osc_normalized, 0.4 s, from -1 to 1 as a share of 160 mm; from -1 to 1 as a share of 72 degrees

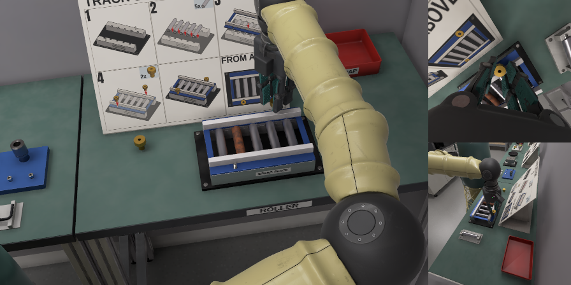R 781 27 943, 1 2 -100, 7 -100 -2, 22. Camera 219 -543 1700, 38 55 -74, 77 -63 -7

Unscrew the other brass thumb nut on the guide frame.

[0.000, -0.002, -0.017, 0.000, 0.000, 0.000, 0.99]
